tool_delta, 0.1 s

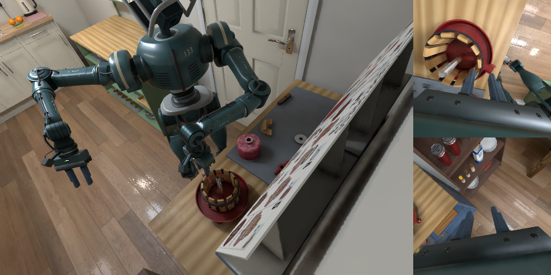R -576 642 376, 7 87 -49, -99 0 -14, 40. L -127 696 423, 0 100 0, -73 0 68, 29. Base. Camera 1701, -13 76 63, 99 16 0

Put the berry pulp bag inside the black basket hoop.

R500500500 L490500482500501499505 B500500500
